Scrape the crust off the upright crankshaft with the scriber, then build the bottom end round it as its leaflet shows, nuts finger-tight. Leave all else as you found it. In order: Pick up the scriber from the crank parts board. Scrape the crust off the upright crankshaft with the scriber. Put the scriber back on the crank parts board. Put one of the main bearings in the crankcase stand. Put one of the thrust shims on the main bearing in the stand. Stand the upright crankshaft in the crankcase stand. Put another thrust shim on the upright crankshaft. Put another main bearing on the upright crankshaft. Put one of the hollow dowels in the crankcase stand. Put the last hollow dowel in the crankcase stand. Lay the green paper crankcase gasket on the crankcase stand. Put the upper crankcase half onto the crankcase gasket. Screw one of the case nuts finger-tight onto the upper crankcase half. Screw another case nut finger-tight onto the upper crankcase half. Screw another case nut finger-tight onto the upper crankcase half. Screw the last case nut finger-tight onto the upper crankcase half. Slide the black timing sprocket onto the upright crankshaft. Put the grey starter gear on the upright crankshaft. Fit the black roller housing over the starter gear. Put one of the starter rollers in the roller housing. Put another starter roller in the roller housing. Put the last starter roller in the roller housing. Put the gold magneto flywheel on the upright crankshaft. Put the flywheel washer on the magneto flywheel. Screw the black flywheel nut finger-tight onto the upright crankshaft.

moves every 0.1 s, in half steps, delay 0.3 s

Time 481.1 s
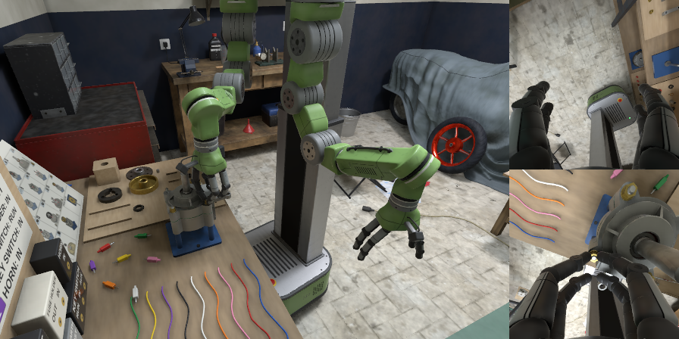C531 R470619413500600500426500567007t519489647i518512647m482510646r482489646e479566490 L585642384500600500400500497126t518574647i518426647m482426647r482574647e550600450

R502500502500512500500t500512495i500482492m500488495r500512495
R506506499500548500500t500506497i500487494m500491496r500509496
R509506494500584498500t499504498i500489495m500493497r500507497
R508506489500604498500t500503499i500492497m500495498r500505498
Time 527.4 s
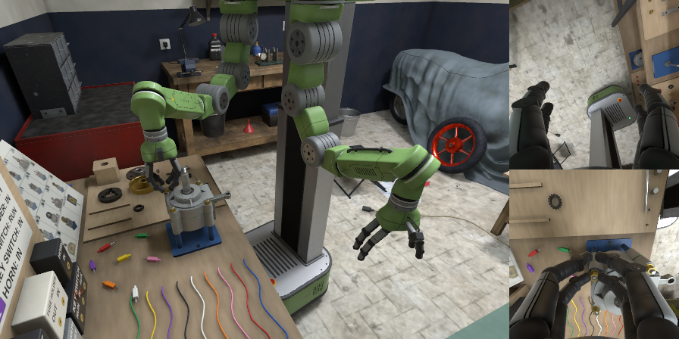C531 R434619428500600500596500528002t519491647i518509646m482512648r482487648e464577497 L585642384500600500400500497126t518574647i518426647m482426647r482574647e551602449

R513498498500580500500m500491497r500509496e505496495
R506498499500538500500e503496496
hold
Rm500491496
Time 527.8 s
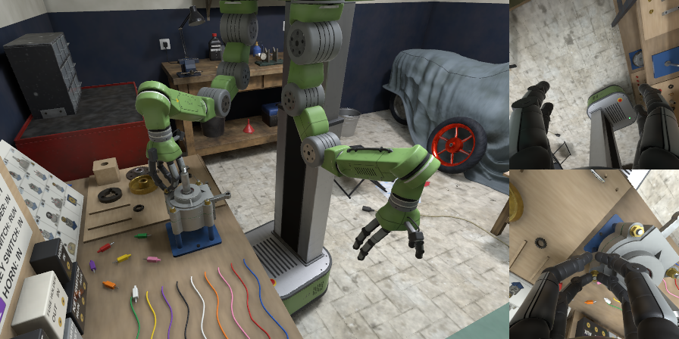C531 R437619428500600500589500454002t519491647i518509646m482511647r482490647e465580497 L585642384500600500400500497126t518574647i518426647m482426647r482574647e551602449

Rt500499500i500501500
Rt500493500i500507500m500496496r500503497
Rm500497496r500502497
Rm500499497r500501497
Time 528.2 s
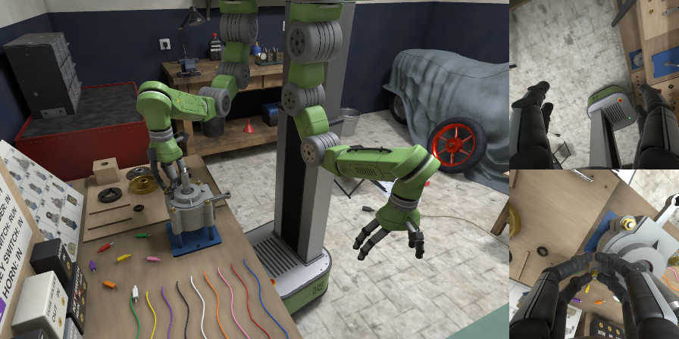C531 R438619428500600500585500447003t519491647i518509646m482512647r482489647e465580496 L585642384500600500400500497126t518574647i518426647m482426647r482574647e551602449

Rm500501499r500499499
R497498506500474500500m500501500r500498500
R490498508500432500500m500502500
R486500508500402500500m500502501r500498501
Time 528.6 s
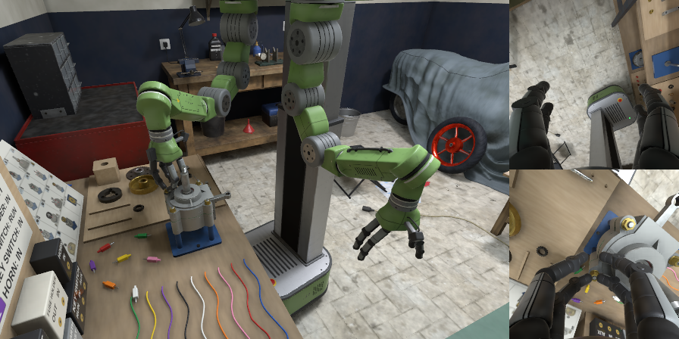C531 R438619428500600500585500447016t519484647i518515646m482511644r482489645e465580496 L585642384500600500400500497126t518574647i518426647m482426647r482574647e551602449

R485500505498392500500m500503502r500497502
R484500501498390500500
R484498497500390502500
R487498496500392502500
